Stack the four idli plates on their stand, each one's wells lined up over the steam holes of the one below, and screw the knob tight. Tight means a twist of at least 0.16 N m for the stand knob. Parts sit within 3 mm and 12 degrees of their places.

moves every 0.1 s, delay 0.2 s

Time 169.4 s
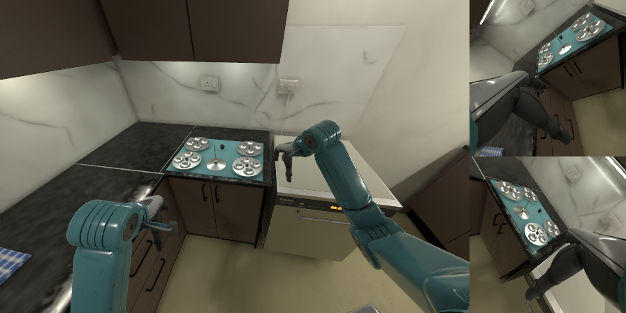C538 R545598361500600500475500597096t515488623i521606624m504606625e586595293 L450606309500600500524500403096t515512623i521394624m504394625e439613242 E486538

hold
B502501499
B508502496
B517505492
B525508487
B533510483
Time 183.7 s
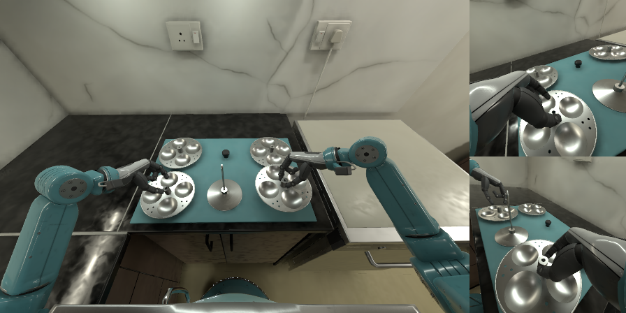C548 R542603321458587473445500584007t515530624i516559625m506544569e606593258 L443608320550587500501500400024t515481624i516426625m506457574e402603235 E500548

R485452499499505500500e492486530
R474458499500506500500m500500497
R464469499500506500500
R457480499500505501500
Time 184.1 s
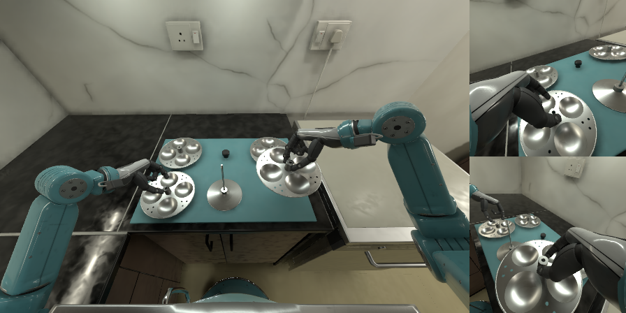C548 R539581321457587476451500587007t515530624i516559625m506544565e606587269 L443608320550587500501500400024t515481624i516426625m506457574e402603235 E500548

R452490499500505501500m500501499
R451497499500504500500
R451500499500504500500
R452500499500504501500
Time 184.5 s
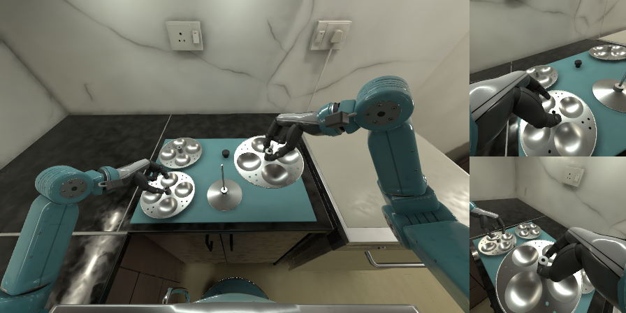C548 R521572321455587479458500591007t515530624i516559625m506544563e595584281 L443608320550587500501500400024t515481624i516426625m506457574e402603235 E500548

R457500498501504501500
R463500498501503500500
R474500499500502500500
R485500500
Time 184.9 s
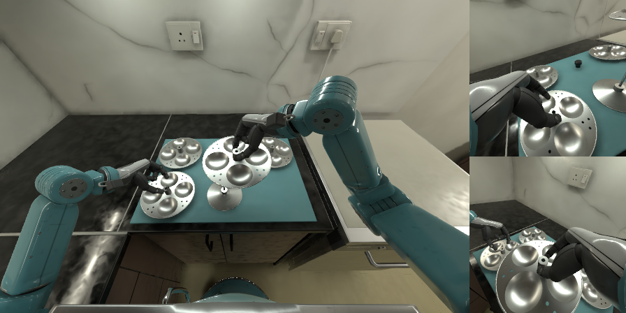C548 R501572320454587482464500593008t515530624i516559625m507545563e581583289 L443608320550587500501500400024t515481624i516426625m506457574e402603235 E500548

R494505500500501501500
R498509500
R500507500
Rt503514496i502487495
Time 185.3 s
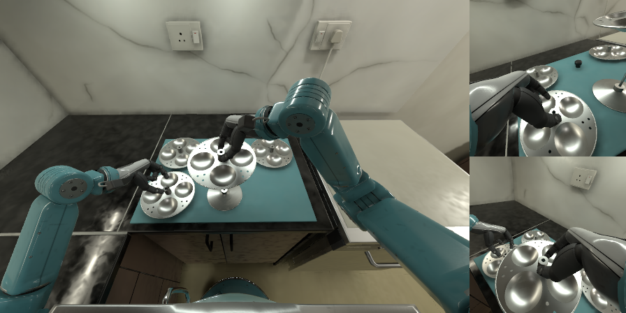C548 R493573320453587483466500594008t515530624i516559625m507545563e575583290 L443608320550587500501500400024t515481624i516426625m506457574e402603235 E500548

R500500500
hold
hold
hold
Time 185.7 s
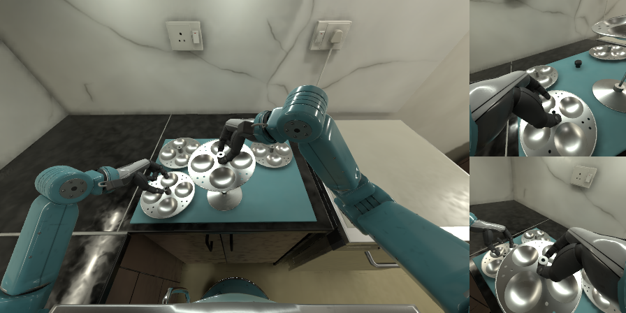C548 R493575320453586483466500594008t516529624i516559625m507545563e575584289 L443608320550587500501500400024t515481624i516426625m506457574e402603235 E500548

R500502499
R500504498
R500505499
R500505500
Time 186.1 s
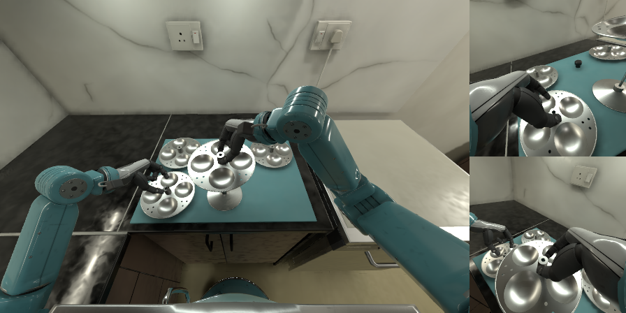C548 R493575320453586483466500594008t516529624i516559625m507545563e575585289 L443608320550587500501500400024t515481624i516426625m506457574e402603235 E500548

R500507500
R500508500
R500509500
R501509500
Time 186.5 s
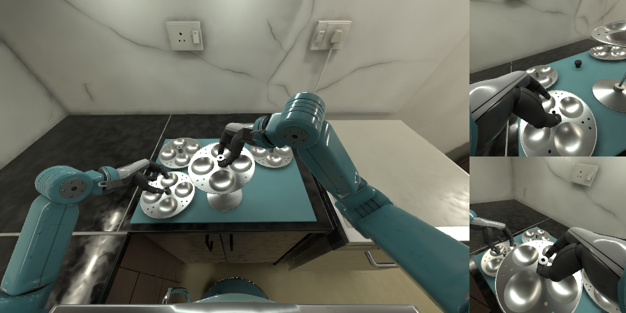C548 R493578320453586483466500594008t516529624i516559625m507545563e576586288 L443608320550587500501500400024t515481624i516426625m506457574e402603235 E500548

R501506499
hold
hold
hold
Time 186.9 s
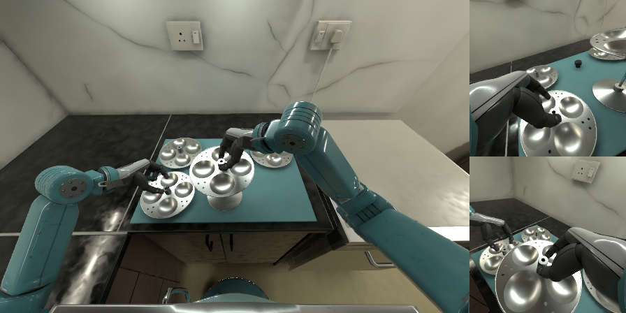C548 R493581320453586483466500594008t516530624i516559625m507545563e577588286 L443608320550587500501500400024t515481624i516426625m506457574e402603235 E500548

R500506500
R500515500
R500527500500501500500
R500535500
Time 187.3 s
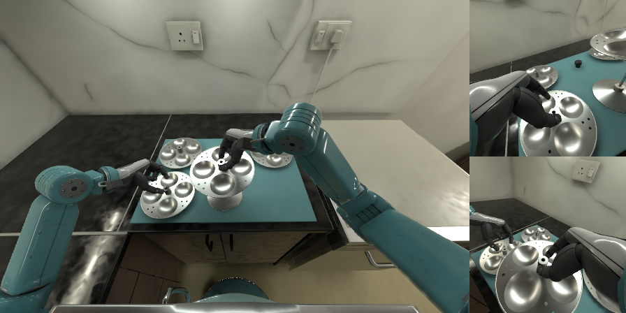C548 R493582320453586483466500594008t516530624i516560625m507545563e577589285 L443608320550587500501500400024t515481624i516426625m506457574e402603235 E500548

R500539500500501500500
R500539500500502500500
R500536499
R500532499
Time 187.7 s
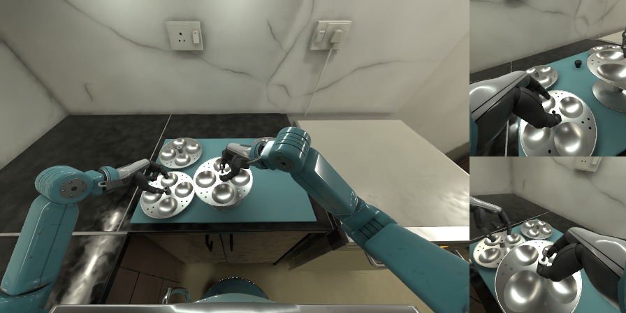C548 R493596320453587483467500594008t516530624i516560625m507545563e580595278 L443608320550587500501500400024t515481624i516426625m506457574e402603235 E500548

R500524500
R500515500
R500506500
hold
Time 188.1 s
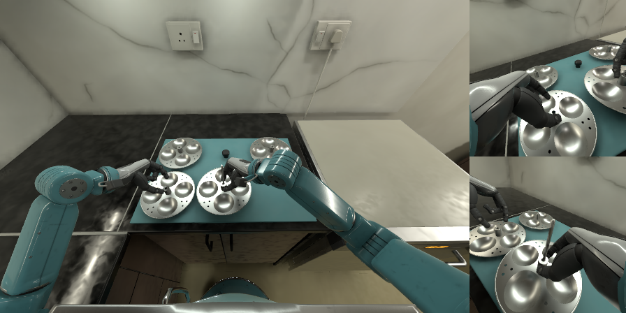C548 R493610320453587484468500595008t516530624i516560625m507545563e582599271 L443608320550587500501500400024t515481624i516426625m506457574e402603235 E500548

hold
Rt501507498i501494498 L499506499t500494500i500504500
R501499500t499500500i500500501 L499513499
R505497501t500499500i500501500 L499516499t500495500i500504500
